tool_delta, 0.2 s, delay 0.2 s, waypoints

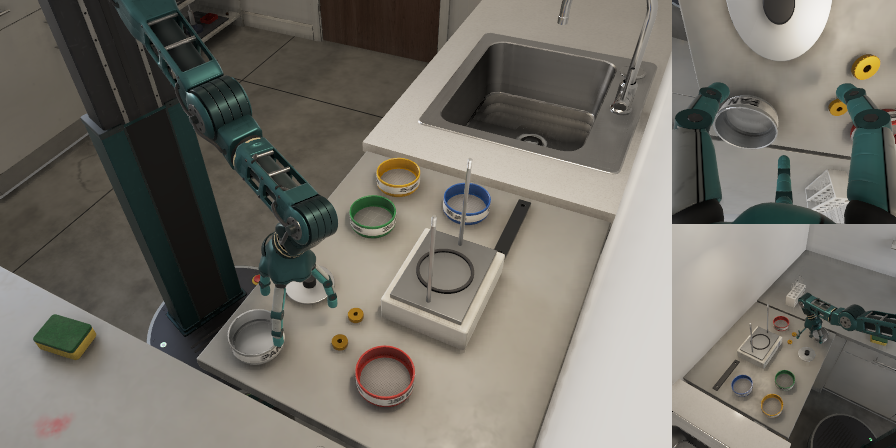R -140 865 653, -4 99 -16, 71 -9 -70, 136, tips 0 -78 154, 65 38 155, -65 38 155. Base. Camera 932, -5 71 71, 100 7 0

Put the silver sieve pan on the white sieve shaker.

R487505487501509465497t500502498i500500497m500500497
